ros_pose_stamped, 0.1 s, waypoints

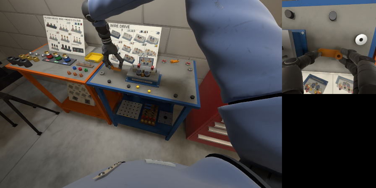R 810 143 61, -4 -10 -99, 37 92 -10, 64, tips 0 -43 176, 15 43 178, -15 43 178. Base. Camera 134 -7 536, 63 -5 -77, -7 -100 0
pose: {position: {x: 0.8098, y: 0.1426, z: 0.0613}, orientation: {x: -0.191, y: -0.980, z: 0.051, w: 0.010}}
gripper: {position: 0.0637}
thumb: {thumb_x: 0.0000, thumb_y: -0.0431, thumb_z: 0.1762}
index: {index_x: 0.0152, index_y: 0.0432, index_z: 0.1777}
middle: {middle_x: -0.0152, middle_y: 0.0430, middle_z: 0.1782}
base: {forward: 0.0000, left: 0.0000, turn_left: 0.000}

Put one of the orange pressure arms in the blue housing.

pose: {position: {x: 0.8097, y: 0.1416, z: 0.0776}, orientation: {x: -0.188, y: -0.981, z: 0.053, w: 0.010}}
gripper: {position: 0.0492}
thumb: {thumb_x: 0.0000, thumb_y: -0.0280, thumb_z: 0.1735}
index: {index_x: 0.0152, index_y: 0.0312, index_z: 0.1759}
middle: {middle_x: -0.0152, middle_y: 0.0301, middle_z: 0.1761}
base: {forward: 0.0001, left: 0.0001, turn_left: 0.000}
